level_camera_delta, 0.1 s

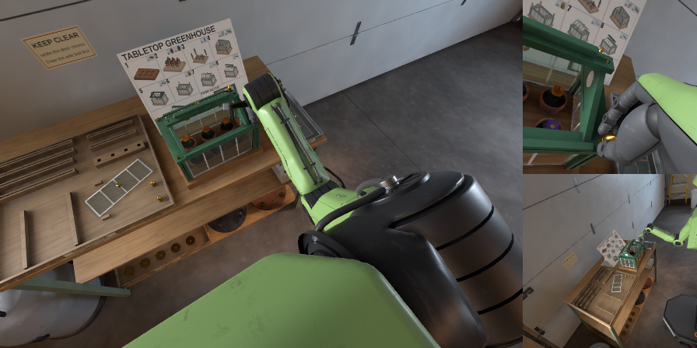R -24 568 516, 0 100 0, -10 0 100, 8, tips 15 34 124, 23 56 125, 6 59 125, -10 42 57. Base. Camera 756, 0 87 49, 100 0 0

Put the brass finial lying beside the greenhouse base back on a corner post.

R500501500500500500492t500506498i500499499m500496498r500499499
